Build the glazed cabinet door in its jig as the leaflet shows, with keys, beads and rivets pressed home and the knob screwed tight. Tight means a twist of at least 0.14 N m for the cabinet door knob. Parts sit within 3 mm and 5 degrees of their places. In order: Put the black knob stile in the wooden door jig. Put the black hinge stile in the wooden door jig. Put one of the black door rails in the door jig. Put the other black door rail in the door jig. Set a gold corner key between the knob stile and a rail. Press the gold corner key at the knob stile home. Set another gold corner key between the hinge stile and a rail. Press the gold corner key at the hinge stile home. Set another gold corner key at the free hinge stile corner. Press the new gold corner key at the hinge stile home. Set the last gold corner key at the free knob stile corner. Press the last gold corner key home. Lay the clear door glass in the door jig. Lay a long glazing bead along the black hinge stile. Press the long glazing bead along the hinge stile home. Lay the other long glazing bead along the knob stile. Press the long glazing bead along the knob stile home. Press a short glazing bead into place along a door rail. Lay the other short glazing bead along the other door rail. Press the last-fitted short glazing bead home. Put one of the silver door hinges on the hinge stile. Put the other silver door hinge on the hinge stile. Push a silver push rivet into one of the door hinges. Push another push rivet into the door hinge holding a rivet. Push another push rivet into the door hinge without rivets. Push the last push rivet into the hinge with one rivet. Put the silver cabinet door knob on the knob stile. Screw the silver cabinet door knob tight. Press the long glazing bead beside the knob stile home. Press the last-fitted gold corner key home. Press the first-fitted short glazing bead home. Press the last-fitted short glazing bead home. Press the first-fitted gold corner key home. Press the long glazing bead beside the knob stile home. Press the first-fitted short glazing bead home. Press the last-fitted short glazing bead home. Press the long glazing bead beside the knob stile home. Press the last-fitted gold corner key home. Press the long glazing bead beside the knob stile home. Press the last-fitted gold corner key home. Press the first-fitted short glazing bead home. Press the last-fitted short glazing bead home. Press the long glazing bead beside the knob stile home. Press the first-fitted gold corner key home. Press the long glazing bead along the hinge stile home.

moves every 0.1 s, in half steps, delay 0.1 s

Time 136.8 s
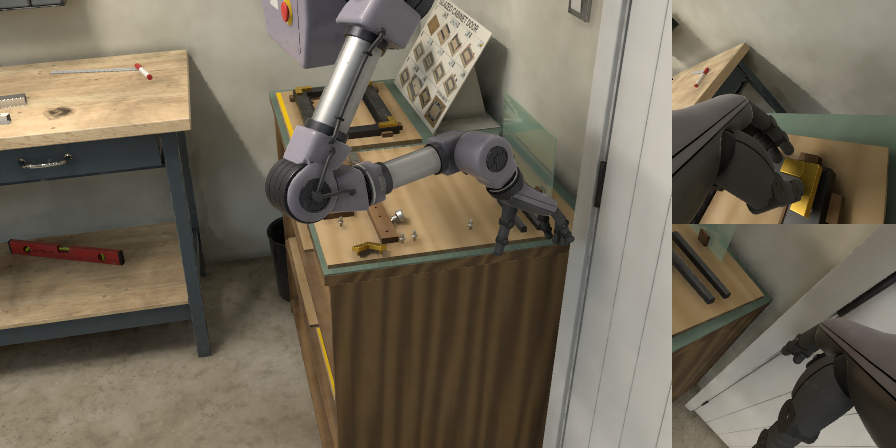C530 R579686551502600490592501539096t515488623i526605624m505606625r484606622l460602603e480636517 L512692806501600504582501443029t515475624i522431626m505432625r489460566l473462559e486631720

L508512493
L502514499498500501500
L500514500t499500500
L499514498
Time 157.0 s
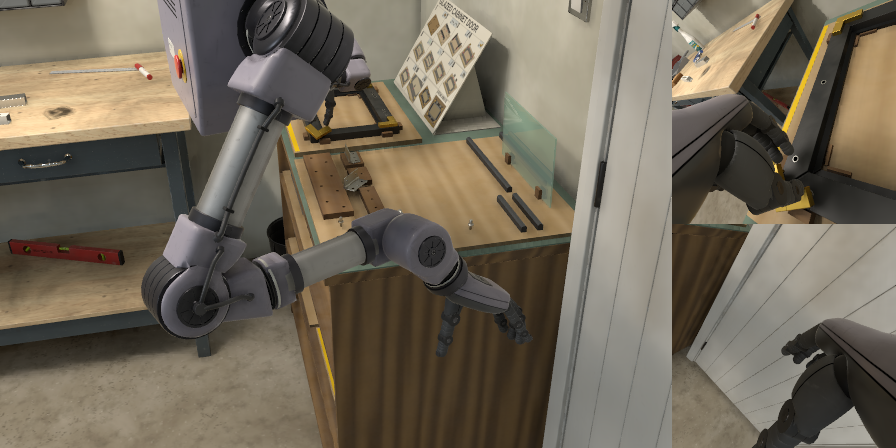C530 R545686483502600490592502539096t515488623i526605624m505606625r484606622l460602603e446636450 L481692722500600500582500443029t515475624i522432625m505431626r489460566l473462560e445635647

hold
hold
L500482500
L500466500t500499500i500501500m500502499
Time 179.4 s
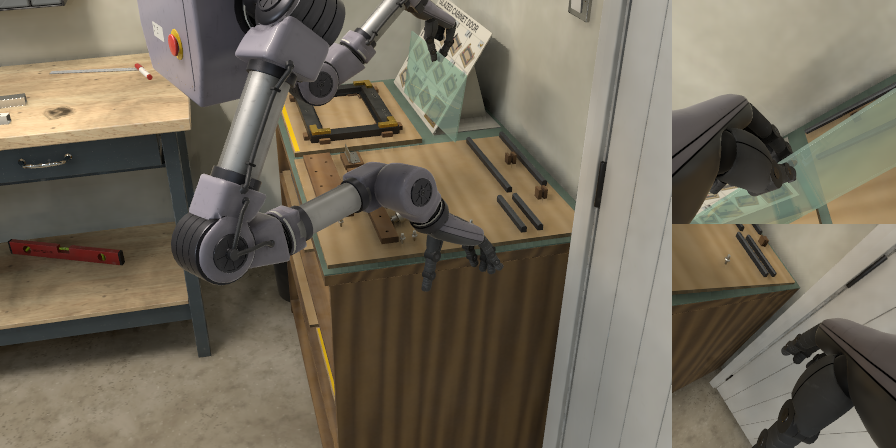C530 R541686531504600491584502554096t515488623i526605624m505606625r484606622l460602603e449636481 L552642693495600507407498464000t513458624i521446626m505446625r488458556l472461552e480634638

B502557500
B502547500
B502534500
B501519499
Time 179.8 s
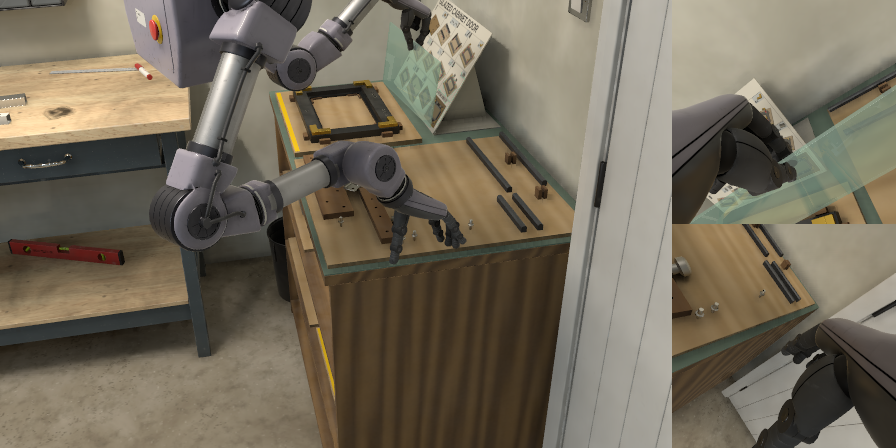C530 R530686550504600491584502554096t515488623i526605624m505606625r484606622l460602603e438636502 L542642713495600507407498464000t514458624i521446626m505446625r488457556l472460551e469634659

hold
hold
hold
hold
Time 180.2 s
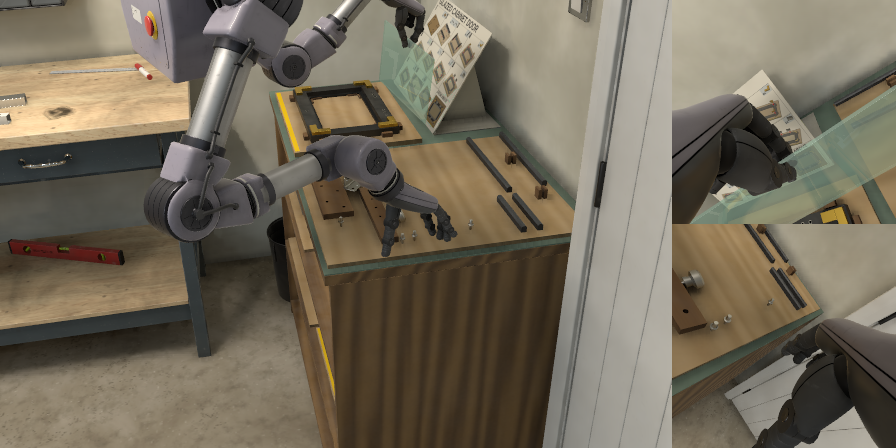C530 R527686556504600491584502554096t515488623i526605624m505606625r484606622l460602603e436636506 L539642718495600506407498464000t514458624i521446626m505446625r488457556l472460551e467634663

hold
hold
hold
L486498522
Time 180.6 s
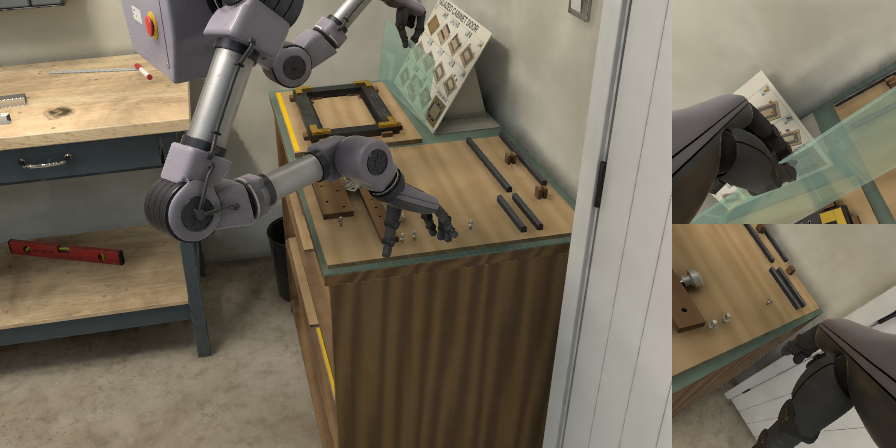C530 R527686556504600491584502554096t515488623i526605624m505606625r484606622l460602603e436636506 L539642718495600507407498464000t514458624i521446626m505446625r488457556l472460551e467634663

L473498545498500498500
L456500571
L447502586498502496500
L444508591496502496500
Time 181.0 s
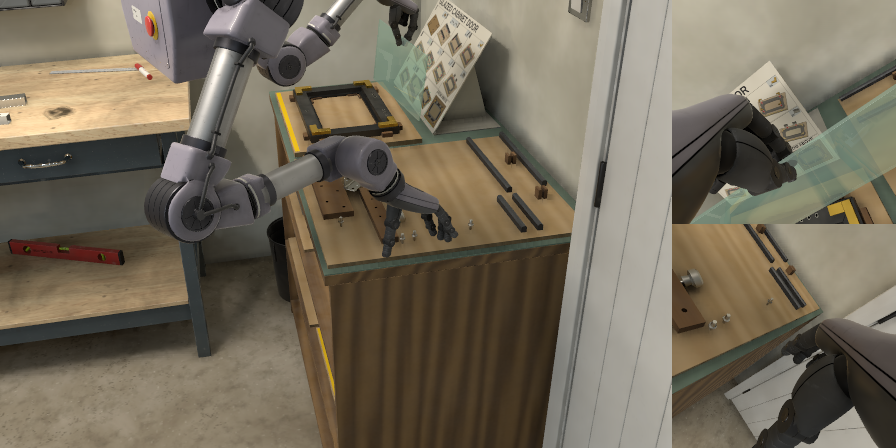C530 R527686556504600491584502554096t515488623i526605624m505606625r484606622l460602603e436636506 L534642726496600506407498464000t514458624i521446626m505446625r488457556l472460551e462635671

L442512593496502496500
L442518593
L444522591498500496500
L446530589496500496500
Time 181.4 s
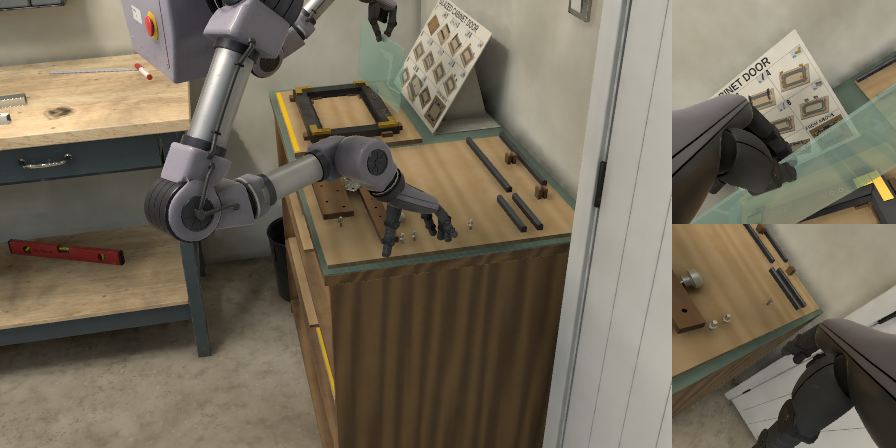C530 R527686556504600491584502554096t515488623i526605624m505606625r484606622l460602603e436636505 L522645745498600503406499466000t514458624i521446626m505446625r488457556l472460551e448635690

L447534584496502496500
L458538569
L468540552500500498500
L483536528t510461476m500520487
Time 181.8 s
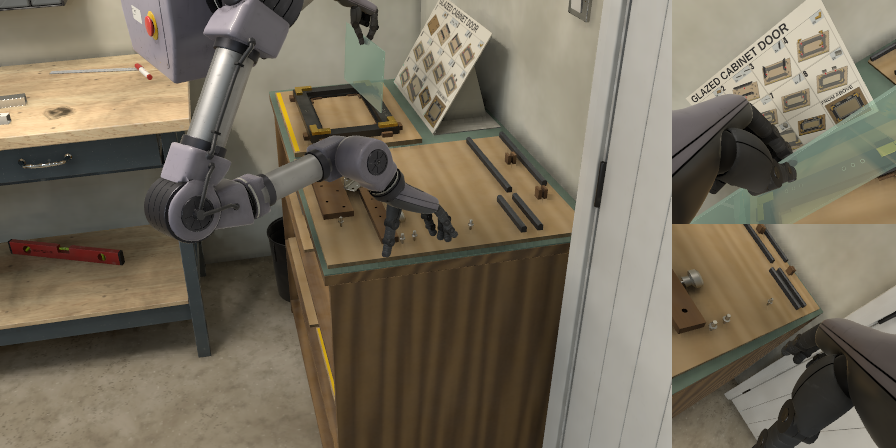C530 R527686556504600491584502554096t515488623i526605624m505606625r484606622l460602603e436636506 L512653761499600500406500467000t514458624i521446626m505446625r488457556l472460551e435632701

L493528511
L500516502500500500500
hold
hold
